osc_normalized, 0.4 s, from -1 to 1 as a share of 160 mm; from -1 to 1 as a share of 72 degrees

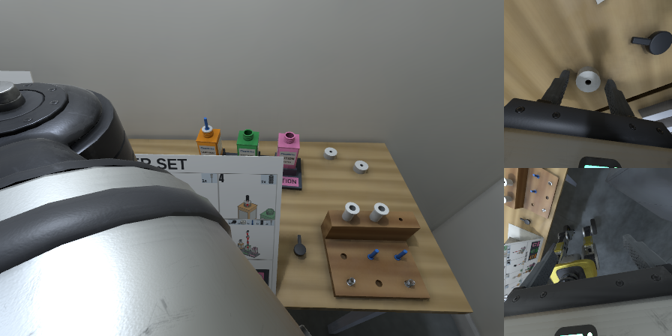R 276 -170 404, 0 0 -100, 0 -100 0, 110. L -30 629 25, 0 0 -100, -99 -16 0, 60. Base. Head 52 49. Camera 89 61 535, 41 52 -75, 78 -62 0

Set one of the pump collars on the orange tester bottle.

[0.000, 0.000, 0.000, 0.000, 0.000, 0.000, -1.00, -0.002, 0.000, -0.036, 0.000, 0.000, 0.000, -0.09, 0.000, 0.000, 0.000, 0.000, 0.000]
